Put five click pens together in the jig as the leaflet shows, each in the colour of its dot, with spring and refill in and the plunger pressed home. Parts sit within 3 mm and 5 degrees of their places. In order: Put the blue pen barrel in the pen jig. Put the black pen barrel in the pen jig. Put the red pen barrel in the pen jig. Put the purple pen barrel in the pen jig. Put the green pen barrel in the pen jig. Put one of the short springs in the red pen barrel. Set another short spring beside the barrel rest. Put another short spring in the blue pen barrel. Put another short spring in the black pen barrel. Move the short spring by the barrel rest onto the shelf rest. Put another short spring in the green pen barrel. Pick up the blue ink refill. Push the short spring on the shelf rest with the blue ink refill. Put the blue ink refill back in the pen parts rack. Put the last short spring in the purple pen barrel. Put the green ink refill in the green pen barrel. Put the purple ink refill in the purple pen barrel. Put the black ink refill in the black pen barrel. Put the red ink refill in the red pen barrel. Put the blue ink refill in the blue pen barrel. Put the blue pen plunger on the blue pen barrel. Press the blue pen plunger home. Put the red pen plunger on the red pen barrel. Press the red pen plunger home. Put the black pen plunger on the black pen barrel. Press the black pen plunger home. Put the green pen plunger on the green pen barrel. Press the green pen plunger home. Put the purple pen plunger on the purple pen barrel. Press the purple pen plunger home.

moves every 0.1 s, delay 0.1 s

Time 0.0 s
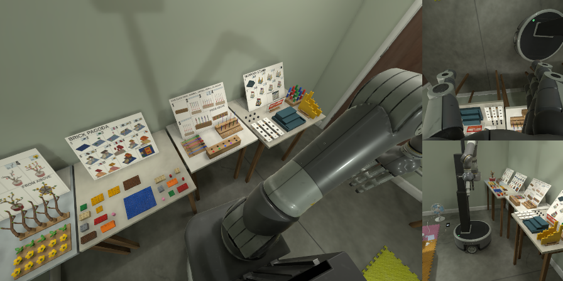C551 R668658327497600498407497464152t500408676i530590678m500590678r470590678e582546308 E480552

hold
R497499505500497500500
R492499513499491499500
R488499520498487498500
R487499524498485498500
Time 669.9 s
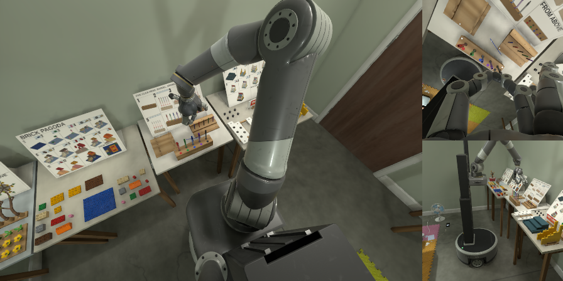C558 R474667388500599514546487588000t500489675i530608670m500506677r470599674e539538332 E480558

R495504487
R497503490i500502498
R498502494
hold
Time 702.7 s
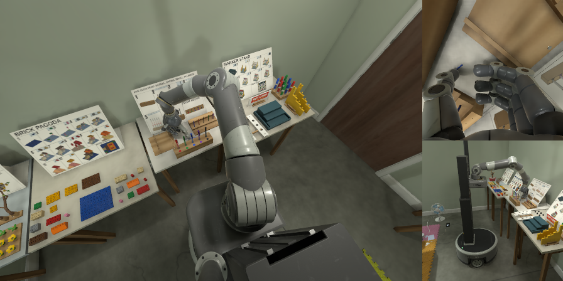C558 R442724408501600498411502545040t500415676i530479641m500479641r470479641e510597370 E480558

Rt500501500
R500499500t500500501
R500496500t500499501
R500492500500499500500
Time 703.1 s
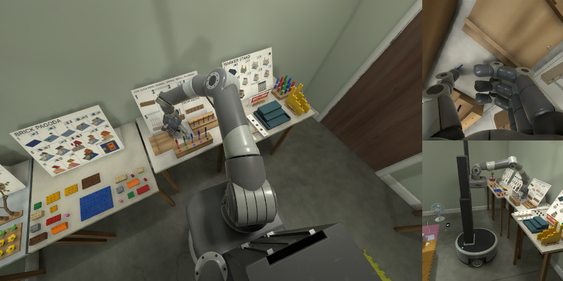C558 R442724408501600498411502545040t500416675i530479641m500479641r470479641e510597370 E480558

R502490499499497500500t500498500
R504491497498495499500
R507494495496491499500
R509497494495488499500
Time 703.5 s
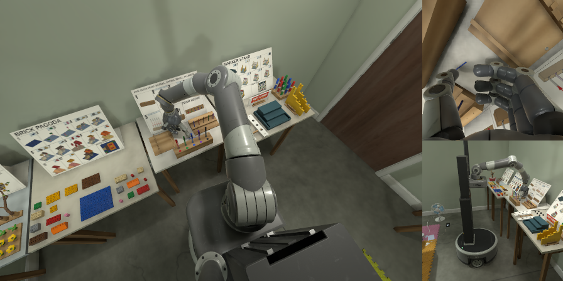C558 R443720407501600497409503541042t500413676i530479641m500479641r470479641e511594369 E480558

R511499494494487498500
R511499494494487498500
R510500494494487498500e504505502
R511500495494487498500
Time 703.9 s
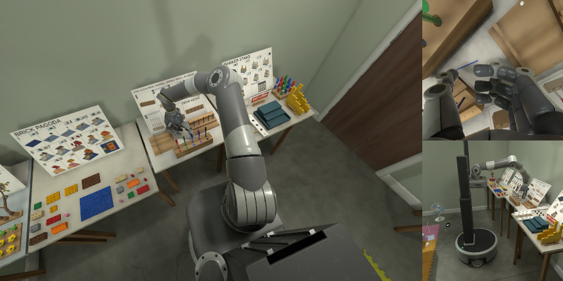C558 R447719404505599489403507522042t500413676i530479641m500479641r470479641e513594369 E480558

R512501495494487499500
R514502494495487499500
R517505493495487498500
R518506493495488498500
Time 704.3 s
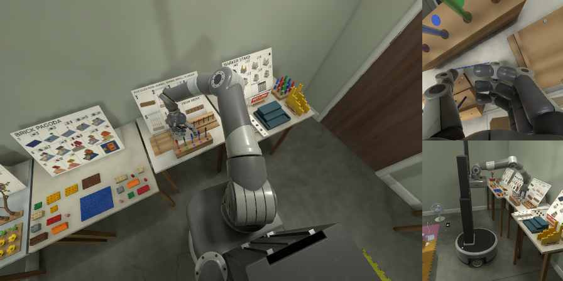C558 R453720401509598483400510501042t500413676i530479641m500479641r470479641e515596370 E480558

R517507494495489498500
R517506495496490499500
R514505496497492499500
R511504497497494499500
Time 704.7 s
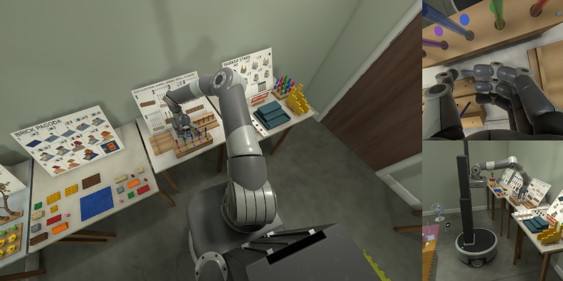C558 R461723398515596478402511483042t500413676i530479641m500479641r470479641e517597371 E480558

R506502498
hold
R500500500
hold
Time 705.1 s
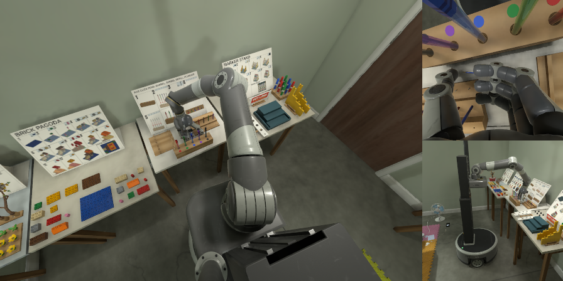C558 R464724397517596476403512477042t500413676i530479641m500479641r470479641e517598371 E480558

hold
hold
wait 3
R501503500
R501506500
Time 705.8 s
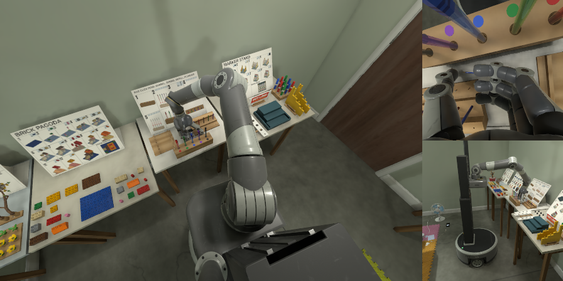C558 R464724397517596476403512478042t500413676i530479641m500479641r470479641e517598371 E480558

R501505500
hold
R500500500
hold
hold
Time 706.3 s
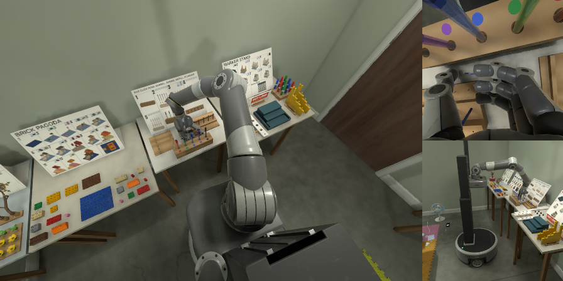C558 R464726397517596476403512478042t500413676i530479641m500479641r470479641e517599371 E480558

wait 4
Re502502500
R500502500
R500505500e501506500
R500505500e500506500
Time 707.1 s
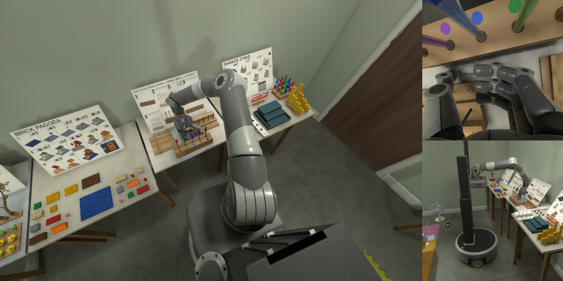C558 R464725397517596476403512478042t500413676i530479641m500479641r470479641e517599371 E480558

hold
Rt500503500
Rt500502500
hold
Rt500503501
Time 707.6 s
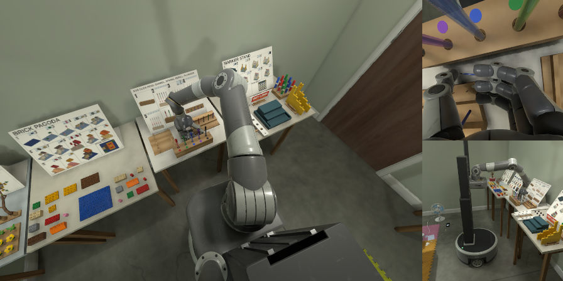C558 R464725397517596476403512478041t500414676i530479641m500479641r470479641e517599371 E480558

Rt500502500
R499500499
R498500499t500501500
R497500499t500501500
R497500499t500502500
R496500499
